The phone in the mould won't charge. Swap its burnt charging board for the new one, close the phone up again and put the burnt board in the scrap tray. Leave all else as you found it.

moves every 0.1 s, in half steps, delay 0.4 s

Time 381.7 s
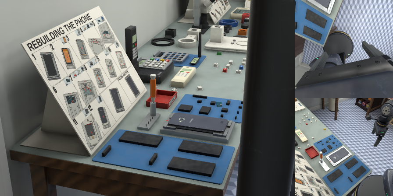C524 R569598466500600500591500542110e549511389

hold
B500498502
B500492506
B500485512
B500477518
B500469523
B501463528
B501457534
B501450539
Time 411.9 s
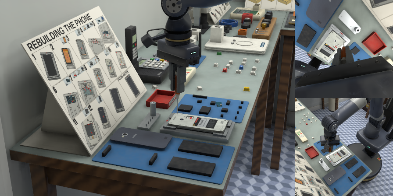C524 R520618523500600500447500585013e592524496

R502498502500610500500
R502498502500610500500
R502498500500610500500
R502500500500610500500
R502500502500612500500
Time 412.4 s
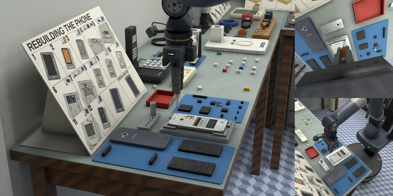C524 R520618523500600500547500588013e592524496

R502498502500612502500
R502498500500612502500
R502498500500610500500
R500500500498610500500
R500500500500612500500
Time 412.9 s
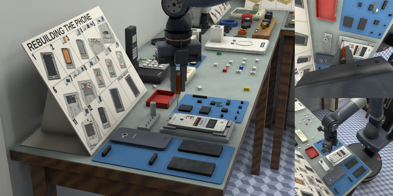C524 R520618523501600500600499503013e592524496

R502498500500610500500
R502498500500612500500
R502500502500604500500
R502506500500564500500
R502508500500516500500
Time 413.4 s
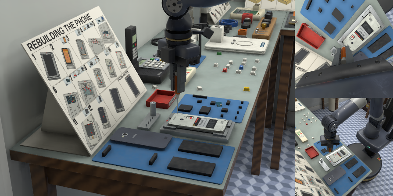C524 R520618523500600500553500415013e592524496

R502506500500456500500
R500504500500412500500
R500504500500392500500
R502504500500386500500
R502504500500386502500
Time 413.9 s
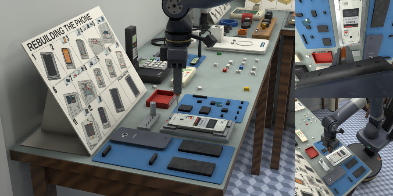C524 R520619523500600500487500401013e591524496

R502504500500386500500
R502504500500388500500
R502504500500386500500
R504504499500386500500
R504504499500386498500
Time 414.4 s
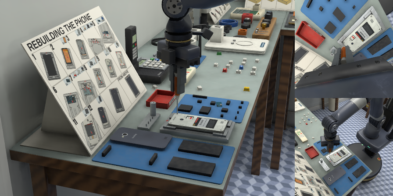C524 R520619523500600500572500431013e591524496

R504504499500386498500
R502504500500388498500
R502504500500388498500
R502504502500386498500
R502504502500386500500
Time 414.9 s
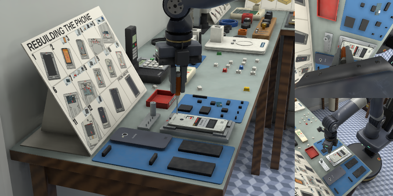C524 R520619523499600500596501528013e592524496

R502504502502388500500
R502504502502388500500
R502504500502386500500
R502504502502386500500
R502504502502386500500
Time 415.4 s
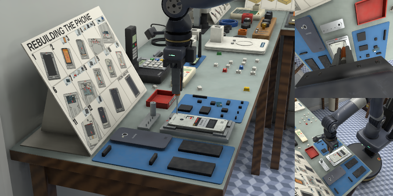C524 R520619523500600499524501597013e591524496

R502504502500388500500
R502504502500386500500
R502504502502388500500
R502504502502386500500
R502502502502386500500
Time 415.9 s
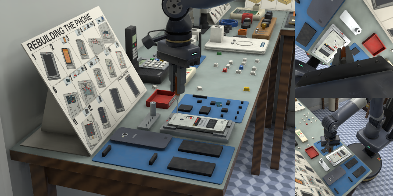C524 R520619523500600500428500569013e591524496

R502502502500386500500
R502504502500386500500
R502504502500394500500
R502504500500434500500
R502504500500474500500
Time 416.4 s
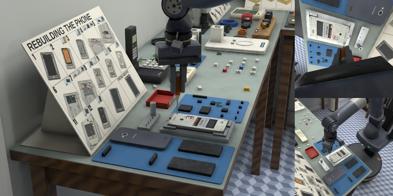C524 R520619523500600500404500472013e591524496

hold
hold
R502498502
R502492502500506500500
R502492500500546500500
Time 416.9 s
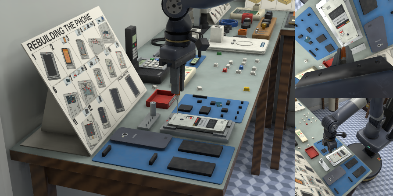C524 R520619523500600500445500416013e591524496

R502496500500588500500
R500498500500608500500
R500498502500610500500
R502498500500610500500
R502500500500610500500
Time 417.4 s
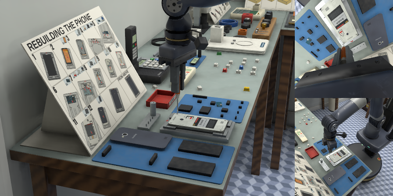C524 R520618523500600500434500425013e592524496

R502500500500610500500
R502500500500612500500
R502498500500612500500
R502498500500610500500
R502498502500610500500
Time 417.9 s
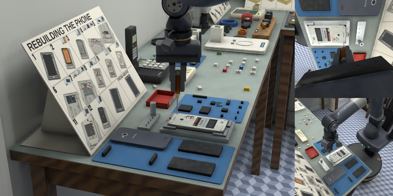C524 R520618523500600500402500518013e592524496

R502500502500612500500
R502500500500612500500
R502498500500610500500
R502498500500610500500
R502498500500610502500
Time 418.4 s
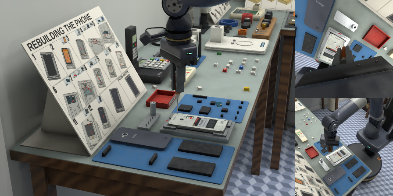C524 R520618523500600500466500594013e592524496

R500498500500612502500
R500498500498610500500
R502500500498610500500
R502500502500610500500
R502498500500612500500
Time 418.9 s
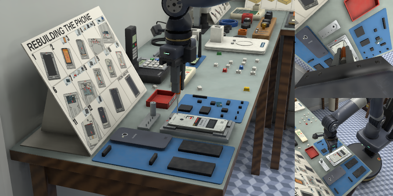C524 R520618523500600501565500576013e592524496

R500498500500612500500
R500498500500612500500
R502500500500610500500
R502500500500610500500
R502498500500612502500
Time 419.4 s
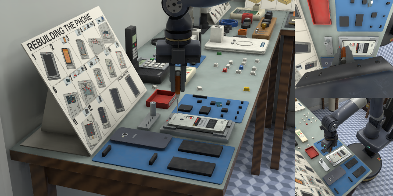C524 R520618523500600500599500483013e592524496

R500498500500612500500
R502500500500604500500
R502506502500566500500
R502508502500514500500
R502506500500456500500
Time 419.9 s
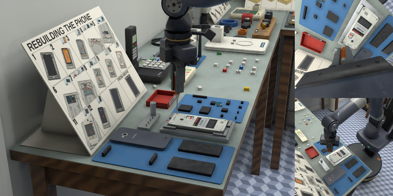C524 R519618523500600500534500406013e592524496

R502504500500412500500
R502504500500392500500
R502504500500386500500
R502504500500386500500
R502504500500386500500
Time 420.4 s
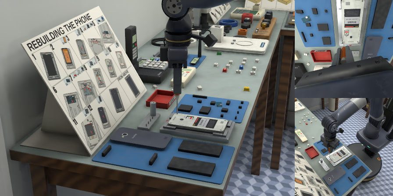C524 R519619523500600500499500400013e591524496

R502504502500388500500
R504504501500386500500
R504504501502384500500
R502504502502386500500
R502504502502388498500
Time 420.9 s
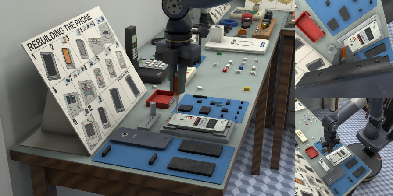C524 R519619523500600500585500447013e591524496

R502504502502388500500
R504504501502386500500
R504504501502386500500
R502504502502386498500
R502504502502386498500
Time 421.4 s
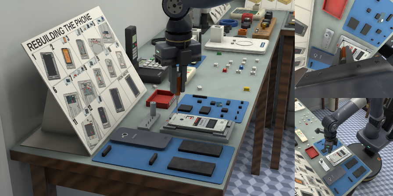C524 R520619523500600500588500547013e591524496

R502504502500386500500
R504504501500386500500
R502504502502386500500
R502504502502386500500
R502504502502386500500
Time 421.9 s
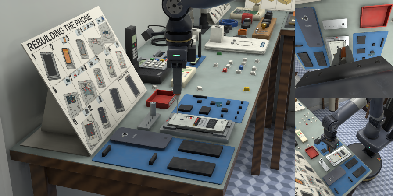C524 R520619523500600500504500600013e591524496

R502504502502386500500
R502504502502386500500
R502504502502388500500
R502504502500388500500
R502502502500386500500
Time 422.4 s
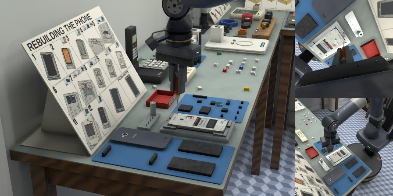C524 R520619523499600500415500553013e592524496

R502502500502386500500
R502502500502394500500
R502502500500432500500
R502502502500474500500
hold
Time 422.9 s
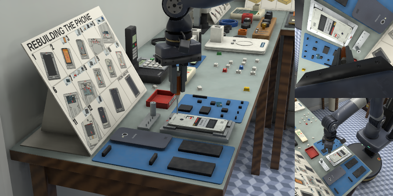C524 R520619523499600499412499453013e592524496

hold
R502496500
R502492500500508500500
R502492500500546500500
R502496500500588500500
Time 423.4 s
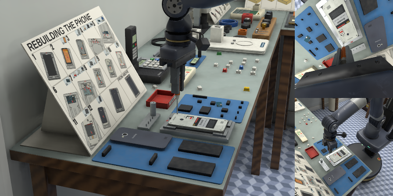C524 R520619523500600500446500416013e592524496

R500498500500606500500
R500498502500610500500
R502498502500612500500
R502498502500612500500
R502500500500610500500
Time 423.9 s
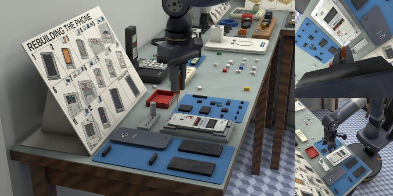C524 R520618523500600500421500439013e592524496

R502500500500610500500
R502500500500610500500
R502500500498612500500
R502500500498612502500
R502498500500612500500
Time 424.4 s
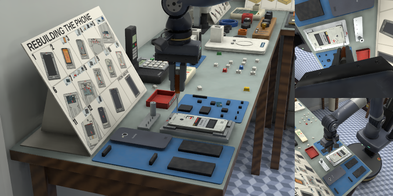C524 R520618524500600500408500538013e592524496

R502498500500610500500
R502498500500612500500
R502498500500612500500
R502498500500610500500
R502500500500612500500
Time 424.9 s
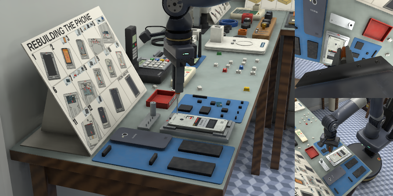C524 R520618523500600500486500599013e592524496

R502498500500612500500
R502498500500610500500
R500500500500610502500
R500500500500612502500
R502498500500612500500
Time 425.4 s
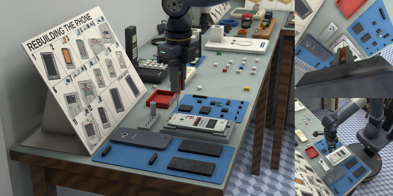C524 R520618523500600500579500561013e592524496

R502498502498610500500
R500498502500610500500
R500498500500612500500
R502498498500612500500
R502500500500610500500
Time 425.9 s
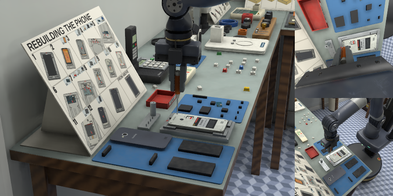C524 R520618523500600500593500462013e592524496

R502500502500602500500
R502504502500564500500
R502508500500516500500
R502506500500458500500
R502502500500412502500
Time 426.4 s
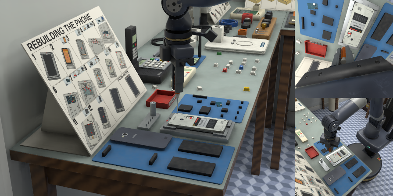C524 R520618523500600500514500401013e592524496

R502502500500392500500
R502502500500388500500
R502504500500386500500
R502504500500386500500
R502504500500386500500
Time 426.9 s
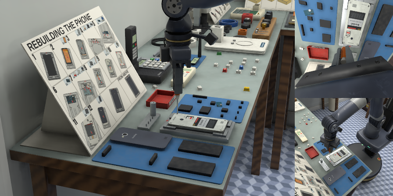C524 R520619523500600500518500402013e592524496

R502504500500388500500
R502504500500386500500
R502504500500388498500
R502504500500386498500
R502504500500386500500
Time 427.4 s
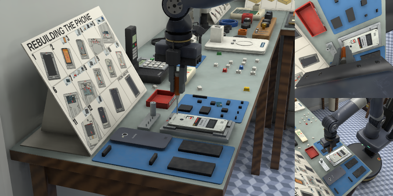C524 R520619523500600500594500466013e592524496

R504504499500388500500
R504504501500388500500
R504504501500388498500
R502504502502388498500
R502504502502386498500
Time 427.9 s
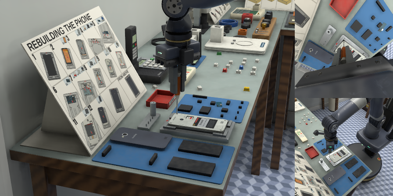C524 R520619523499600500576500565013e592524496

R502504502502386500500
R502504502500386500500
R502504502502386500500
R502504502502386500500
R502504502502388500500
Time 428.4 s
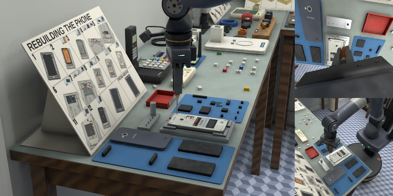C524 R520619523500600500483500598013e591524496

R502504502502386500500
R502504502502388500500
R502504502500388500500
R504504501500386500500
R504504501502386500500
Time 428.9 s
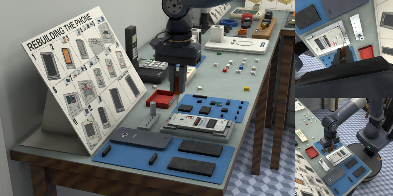C524 R520619523500600500406500534013e591524496

R502504502502392500500
R502504502500434500500
hold
R502504500502494500500
hold
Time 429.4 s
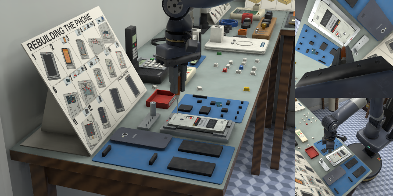C524 R520619523499600500424499435013e592524496

hold
R502498502
R502492502500508500500
R502492502500546500500
R502496502500588500500
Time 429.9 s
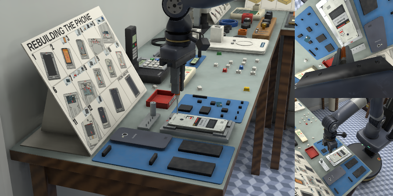C524 R520619523499600500446500416013e592524496

R502500502500608500500
R502500500498610500500
R502498500498610500500
R502498500500612500500
R502498500500612500500
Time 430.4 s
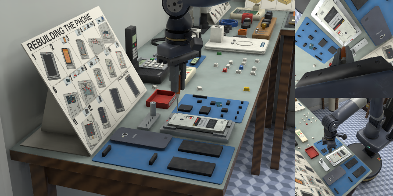C524 R520618524500600500421500439013e592524496

R502500500500612500500
R502500500500610500500
R502498500500612500500
R502498500500610500500
R502498500498610500500
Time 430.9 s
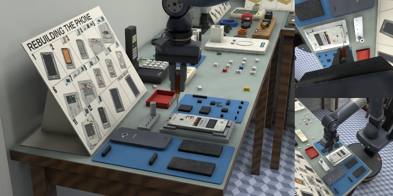C524 R520618523500600500408500538013e592524496

R502498500498612500500
R500498500500610500500
R500498500500612500500
R502498500500612500500
R502498500500612500500
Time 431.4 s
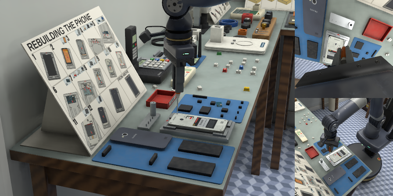C524 R520618523500600500486500599013e592524496

R502498500500610500500
R500500500500610500500
R500500500500612502500
R500500500500610502500
R502498500500610500500
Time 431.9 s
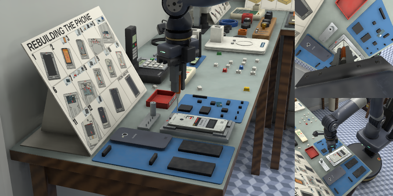C524 R520618523500600500579500561013e592524496

R502498500500610500500
R502498502500612500500
R502498502500612500500
R500498502500612500500
R500498500500610502500
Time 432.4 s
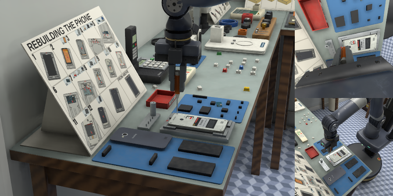C524 R520618523500600500593500463013e592524496

R502500500500602502500
R502504500500566500500
R502508500500516500500
R502506500500458500500
R502502500500412500500
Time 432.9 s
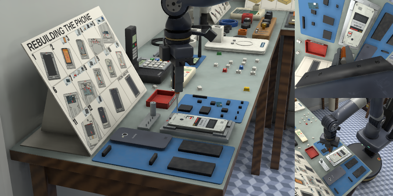C524 R519618523500600500514500401013e592524496

R502504500500392500500
R504504499500386500500
R504504499500388500500
R504504499500386498500
R504504499500386498500
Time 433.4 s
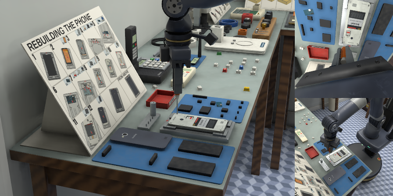C524 R519619523500600500518500402013e591524496

R504504501500386498500
R504504501500388498500
R504504501502388498500
R504504501502386500500
R504504501500388500500
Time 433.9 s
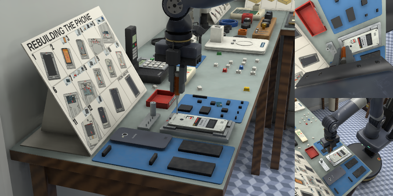C524 R519619523499600500594501466013e592524496

R504504501500388498500
R504504501502386498500
R504504501502386500500
R502504502502388500500
R502504502502388498500
